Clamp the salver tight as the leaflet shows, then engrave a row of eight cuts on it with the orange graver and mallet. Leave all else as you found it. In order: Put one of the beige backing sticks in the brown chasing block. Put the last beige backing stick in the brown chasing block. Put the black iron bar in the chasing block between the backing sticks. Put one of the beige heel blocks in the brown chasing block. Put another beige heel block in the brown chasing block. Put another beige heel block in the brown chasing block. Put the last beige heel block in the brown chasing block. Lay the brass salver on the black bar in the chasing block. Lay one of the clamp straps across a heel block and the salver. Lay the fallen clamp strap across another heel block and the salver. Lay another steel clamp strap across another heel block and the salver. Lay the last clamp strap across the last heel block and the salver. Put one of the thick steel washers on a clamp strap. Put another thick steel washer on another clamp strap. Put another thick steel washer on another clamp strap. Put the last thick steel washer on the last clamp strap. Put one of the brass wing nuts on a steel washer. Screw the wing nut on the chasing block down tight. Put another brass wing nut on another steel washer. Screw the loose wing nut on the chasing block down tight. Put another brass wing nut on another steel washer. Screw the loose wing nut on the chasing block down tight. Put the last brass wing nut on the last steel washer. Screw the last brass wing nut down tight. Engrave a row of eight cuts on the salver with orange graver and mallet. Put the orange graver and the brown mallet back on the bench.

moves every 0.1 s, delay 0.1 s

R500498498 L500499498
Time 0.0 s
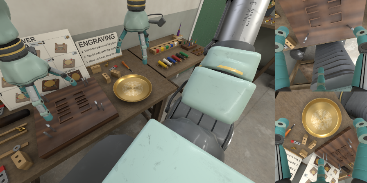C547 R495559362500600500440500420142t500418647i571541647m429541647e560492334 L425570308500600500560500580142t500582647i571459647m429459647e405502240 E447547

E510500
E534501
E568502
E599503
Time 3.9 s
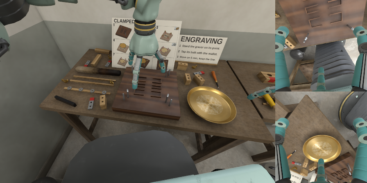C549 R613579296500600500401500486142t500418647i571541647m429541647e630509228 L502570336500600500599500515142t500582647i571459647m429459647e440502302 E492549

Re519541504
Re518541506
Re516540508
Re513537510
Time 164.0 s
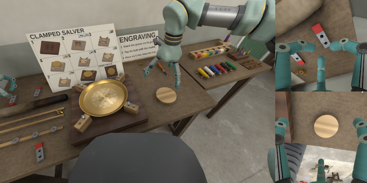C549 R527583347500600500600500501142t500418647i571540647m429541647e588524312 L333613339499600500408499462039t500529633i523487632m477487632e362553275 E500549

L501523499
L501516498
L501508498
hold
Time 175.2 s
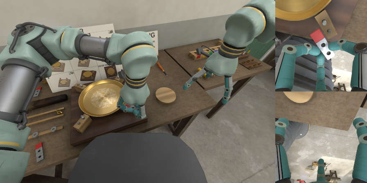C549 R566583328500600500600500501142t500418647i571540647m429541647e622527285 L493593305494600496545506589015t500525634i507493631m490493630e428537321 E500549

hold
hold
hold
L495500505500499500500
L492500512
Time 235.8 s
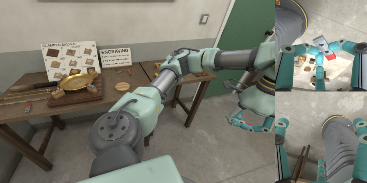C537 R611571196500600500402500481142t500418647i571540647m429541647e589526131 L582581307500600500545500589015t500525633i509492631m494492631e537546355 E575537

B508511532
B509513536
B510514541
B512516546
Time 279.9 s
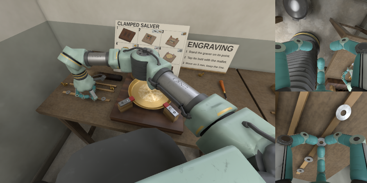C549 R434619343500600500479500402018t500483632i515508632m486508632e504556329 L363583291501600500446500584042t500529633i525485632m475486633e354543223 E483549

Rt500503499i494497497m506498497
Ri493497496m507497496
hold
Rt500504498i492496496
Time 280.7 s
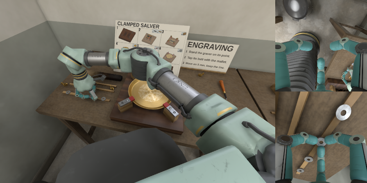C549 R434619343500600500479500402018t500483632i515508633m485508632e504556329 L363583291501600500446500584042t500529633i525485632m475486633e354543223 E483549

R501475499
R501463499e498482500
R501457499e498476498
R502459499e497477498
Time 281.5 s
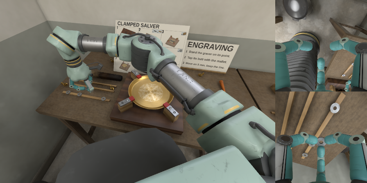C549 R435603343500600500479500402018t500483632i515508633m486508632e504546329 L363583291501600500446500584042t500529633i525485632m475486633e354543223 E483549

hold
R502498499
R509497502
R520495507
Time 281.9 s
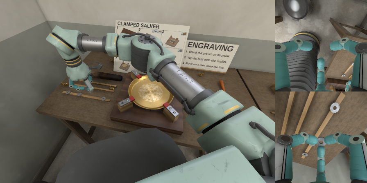C549 R435602343500600500479500402018t500483632i515508633m486508632e504546329 L363583291501600500446500584042t500529633i525485632m475486633e354543223 E483549

R537492514
R554489520
R566487525i492497495m508498496
R572486527
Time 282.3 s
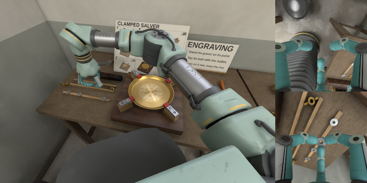C549 R450600349500600501479500402018t500483632i515508633m486508632e519544335 L363583291501600500446500584042t500529633i525485632m475486633e354543223 E483549

R574486527
R574485527499500499500
R574485527
R573485527499499499500
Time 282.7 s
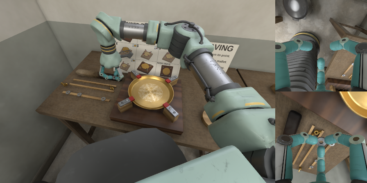C549 R473595358500600500479500402018t500483632i515508633m486508632e541540339 L363583291501600500446500584042t500529633i525485632m475486633e354543223 E483549

R564489524
R549496518
R531501510500500499500
R516502505
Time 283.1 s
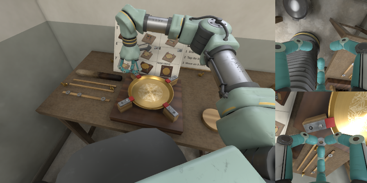C549 R491593365500600499479499402018t500483632i515508633m486508632e556538339 L363583291501600500446500584042t500529633i525485632m475486633e353543223 E483549

hold
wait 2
Ri491496494
R502499499
R506500501
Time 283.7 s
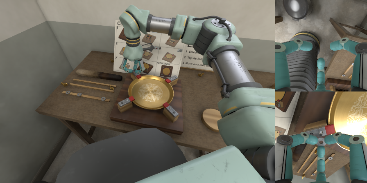C549 R492594366501600500479500402018t500483632i515508633m486508633e557538339 L363583291501600500446500584042t500529633i525485632m475486633e353543223 E483549

R511501503500499501500
R511503503
R508504501e503509501
R503506500
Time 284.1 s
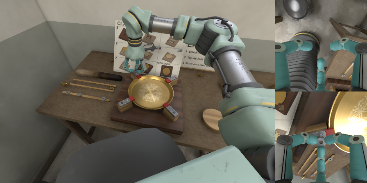C549 R495595367501600500480500402018t500483632i515508633m486508633e559539339 L363583291501600500446500584042t500529633i525485632m475486633e353543223 E483549

R501507499
R501507499
R501507499
R502505499
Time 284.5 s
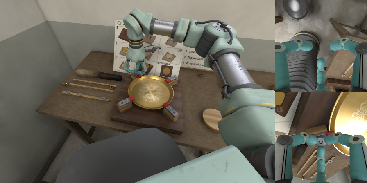C549 R495597367501600499480500402018t500483632i515508633m486508633e560542339 L363583291501600500446500584042t500529633i525485632m475486633e353543223 E483549

hold
hold
hold
Rt500502499i493497495m507498496
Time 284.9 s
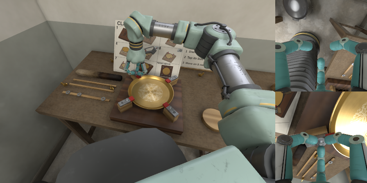C549 R495598367500600500480500402018t500483632i515508633m486508633e560542339 L363583291501600500446500584042t500529633i525485632m475486633e353543223 E483549

Rt500501500i498499499m502499499
Rt500499500i501500500m499500500
Rt500498499i502501500m498501500
Rt500496499i504502500m496502500
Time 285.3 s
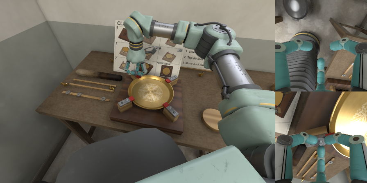C549 R495598367500600500480500402018t500482632i515508632m485508632e560542339 L363583291501600500446500584042t500529633i525485632m475486633e353543223 E483549

Rt500493500i507504500m493504500
hold
hold
hold
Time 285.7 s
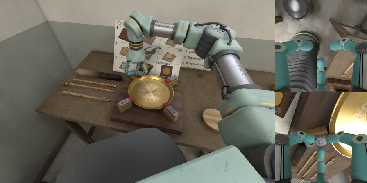C549 R495598367501600500480500402032t500476632i521512632m479512632e560542339 L363583291501600500446500584042t500529633i525485632m475486633e353543223 E483549

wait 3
R501497499
R500488499
R497478497
R485468489
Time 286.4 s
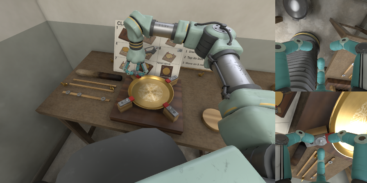C549 R495597367501600499480500402034t500475632i522512633m478512633e559541339 L363583291501600500446500584042t500529633i525485632m475486633e353543223 E483549

R470465479
R455469470
R446477464500501500500
R441487461
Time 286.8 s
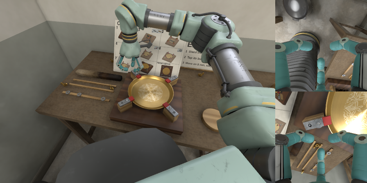C549 R485587360501600500480500402034t500475632i522512633m478512633e549534339 L363583291501600500446500584042t500529633i525485632m475486633e353543223 E483549

R439496459
R442511460
R446525463
R453538468500501501500
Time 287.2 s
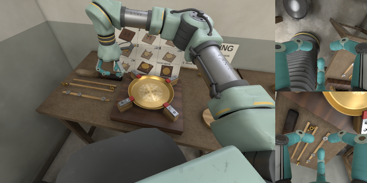C549 R465587347501600500479500402034t500475632i522512633m478512633e532536337 L363583291501600500446500584042t500529633i525485632m475486633e354543223 E483549

R461544474
R475542482
R486534489
R495521495
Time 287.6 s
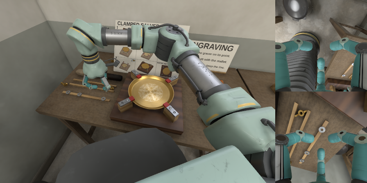C549 R452601339501600500478500402034t500475632i522512633m478512633e522546336 L363583291501600500446500584042t500529633i525485632m475486633e354543223 E483549

hold
hold
hold
hold
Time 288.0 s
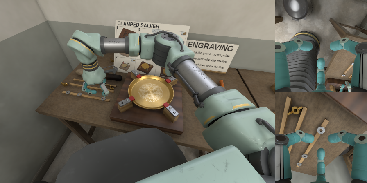C549 R451605339500600500478500402034t500475632i522512633m478512633e522548336 L363583291501600500446500584042t500529633i525485632m475486633e354543223 E483549

R501510499
R501521500
R501531500501500500500
R501533500e499527499
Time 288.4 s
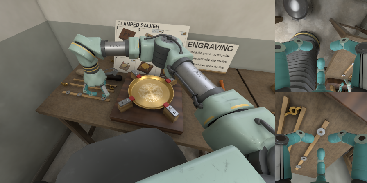C549 R451610339500600500479500402034t500475632i522512633m478512633e522551336 L363583291501600500446500584042t500529633i525485632m475486633e354543223 E483549

R500530499
R501523499
R501513499
hold
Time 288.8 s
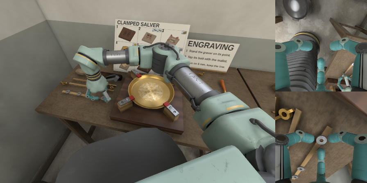C549 R451618339500600500479500402034t500475632i522512633m478512633e522557336 L363582291501600500446500584042t500529633i525485632m475486633e354542223 E483549

hold
hold
R501500500t500506500i496498500m504498500
hold
R501501500
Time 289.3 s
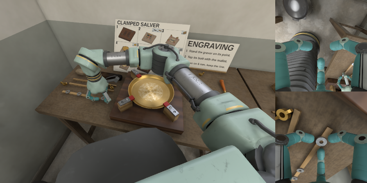C549 R451618339500600501478501402030t500478632i520511632m480511632e522557336 L363582291501600500446500584042t500529633i525485632m475486633e354542223 E483549

Rt500503501i496498501m504498501
Ri496498501m504498501
Rt500503500
Rt500501500i500500501m504498501
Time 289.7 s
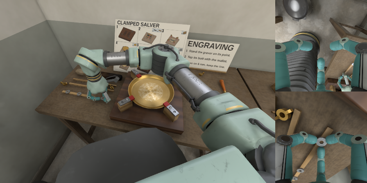C549 R451618339500600501479501402020t500482633i516509632m484509632e521557336 L363582291501600501446500584042t500529633i525485632m475486633e354542224 E483549

Rt500499499m504498500
Rt500501499i498499499m501499499
R502500499t500503498i495497498m503498498
Ri495497497m503498497
R502500500i495498498
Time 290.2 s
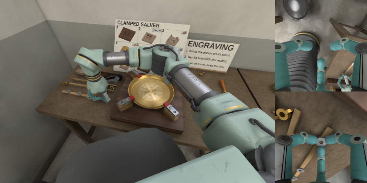C549 R451618339500600501479501402018t500483632i515508632m486508632e522557336 L363582291501600500446500584042t500529633i525485632m475486633e354542224 E483549

hold
hold
hold
hold
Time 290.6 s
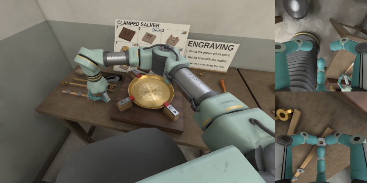C549 R451618339500600501479501402018t500483632i515509632m486508632e522557336 L363582291501600500446500584042t500529633i525485632m475486633e354542224 E483549

R501497499
R501492499
R501482499
R501468499t500503499i496497498m505499498
R501459499t500504498i495497497m506498497
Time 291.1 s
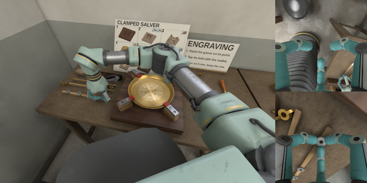C549 R451616339500600501479501402018t500483632i515509632m486508632e522554336 L363582291501600500446500584042t500529633i525485632m475486633e354542223 E483549

R502455499
R502464499t500505497i493496496m507497496
R502477499
hold
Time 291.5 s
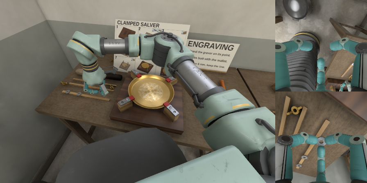C549 R451603339500600501479501402018t500483632i515509632m486508632e522546336 L363582291501600501446500584042t500529633i525485632m475486633e354542223 E483549

hold
hold
hold
R511490501
R524482504
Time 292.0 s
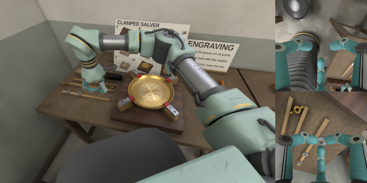C549 R451601339500600501479501402018t500483632i515509632m486508632e522545336 L363582291501600500446500584042t500529633i525485632m475486633e354542223 E483549

R543473508
R559471511
R570476513
R577485514500499500500
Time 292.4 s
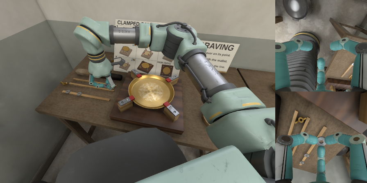C549 R465594342500600501478501402018t500483632i515509632m486508632e539539339 L363582291501600500446500584042t500529633i525485632m475486633e354542223 E483549

R579493514
R580497515
R581498514
R581498514
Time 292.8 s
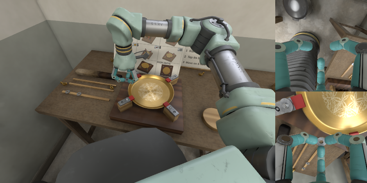C549 R490591347499600501479501402018t500483632i515509632m486508632e564538338 L363582291501600500446500584042t500529633i525485632m475486633e353542223 E483549

R581498514
R580498515
R579498515
R575499514
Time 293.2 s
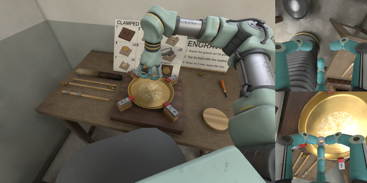C549 R517591352499600501479501402018t500483632i515509632m486508632e587538330 L363582291501600500446500584042t500529633i525485632m475486633e353542223 E483549

R560503510
R543506507501500500500
R524505504
R511503501
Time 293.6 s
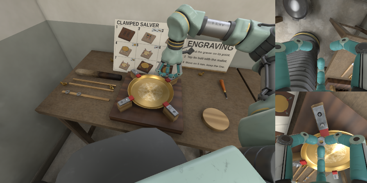C549 R535592356499600501479501402018t500483632i515509632m486508632e599539323 L362582291500600500446500584042t500529633i525485632m475486633e353542223 E483549

hold
hold
Ri493495495m507498497
hold
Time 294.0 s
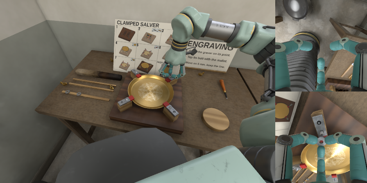C549 R537593356499600502479501402018t500483632i515509632m486508632e600540323 L362582291501600500446500584042t500529633i525485632m475486633e353542223 E483549

hold
hold
R499499499
hold
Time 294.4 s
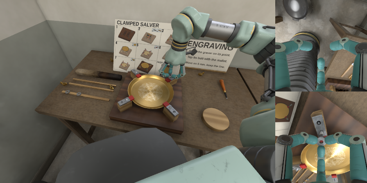C549 R537593356499600502479501402018t500483632i515509632m486508632e600540323 L362582291501600500446500584042t500529633i525485632m475486633e353542223 E483549

hold
hold
hold
R506499501499500500500
R511500503
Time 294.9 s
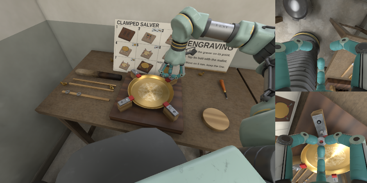C549 R537593356499600502479501402018t500483632i515509632m486508632e600540323 L362582291501600500446500584042t500529633i525485632m475486633e353542223 E483549

R512502503
R508504501
R504506500
R502507499
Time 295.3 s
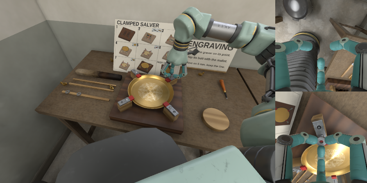C549 R540594357499600501479500402017t500483632i515509632m486508632e601540322 L362582291500600500446500584042t500529633i525485632m475486633e353542223 E483549

R501507499
R500507499
R500505499
hold
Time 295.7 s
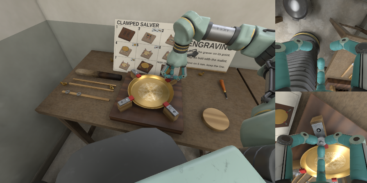C549 R540597357500600501479501402017t500483632i515509632m486508632e601542322 L362582291501600500446500584042t500529633i525485632m475486633e353542223 E483549

hold
hold
R501499499t500504498i495496496m505498497 L511502509500504500500t500496500i497502500m503502500
Rt500501499i498499499m502499499 L522506521500509500500t500497499i497502499m503502499
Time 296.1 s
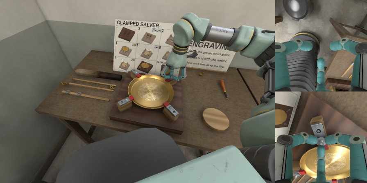C549 R540597357500600501479501402018t500483632i515509632m486508632e601542322 L363582291501600501447500585040t500528633i524486632m476486633e353542224 E483549

Rt500499500i501500500m499500500 L538511537500515500500t500497500i498502500m502502500
R501497500t500498500i502501500m498501500 L548515549500519501500t500498499i497502499m503502499
R502487501t500496500i503502500m497502500 L556517556500522501500t500495498i494504497m507504497
R505474502500499500500t500493500i506504500m493504500 L559518558500524500500t500500499i499501500m502501500
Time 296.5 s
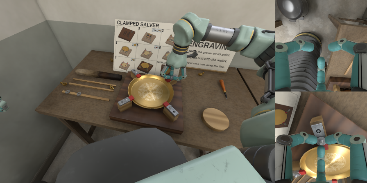C549 R540596357500600501479501402021t500481633i516509632m485509632e601541322 L377587306500600500465500594031t500524631i520488631m480489631e356543240 E483549

R516458507500495500500m494504500 L559518558500524500500t500501501i501499501m498499501
R529448514500491500500 L559518558500524500500i503498502
R545449522500488500500 L559518559501524500500
R557457529499486500500i501500500 L559518558501524500500
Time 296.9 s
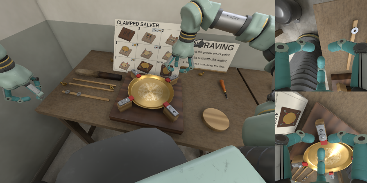C549 R548582361499600501487501401033t500475632i521513632m479512632e604534319 L396593326500600499492501600033t500525632i521488632m479488632e366544263 E483549

R566472534499486500500 L557518556501523500500
R570486537500486499500 L553517552501522500500
R572497537500485499500 L540519539501516500500
R571507536501485499500 L525521524501511500500
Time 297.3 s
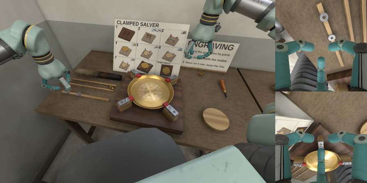C549 R570575373499600499503499400034t500475632i522512632m479513632e606530314 L413600343499600499517501599034t500525632i521488632m478488632e380546281 E483549

R565523533501484499500 L511516511
R557539528501484499500
R546554523501485499500
R537561518501486499500
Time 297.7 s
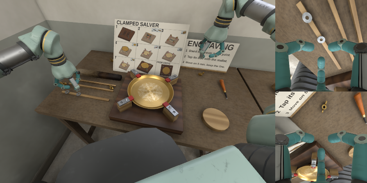C549 R590586384499600499521499402034t500475632i522512632m479513632e607534316 L416604346499600500521500598034t500525632i521488632m478488632e383549284 E483549

R525556512501490499500
R514544506501494499500
R505526502
hold
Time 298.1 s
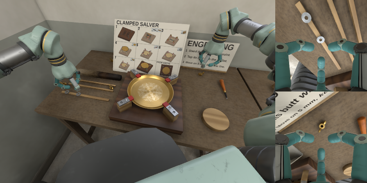C549 R596603387500600499529499404034t500475632i522512632m479513632e606542317 L416604346499600500521500598034t500525632i521488632m478488632e383549284 E483549

hold
hold
hold
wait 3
R499497498
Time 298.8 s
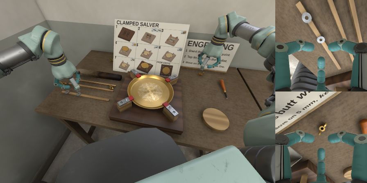C549 R596604388500600500530500404034t500475632i522512632m479513632e606542317 L416604346499600500521500598034t500525632i521488632m478488632e383549284 E483549

hold
hold
hold
R500507499 L499509497
R502516500 L500520496500500499500
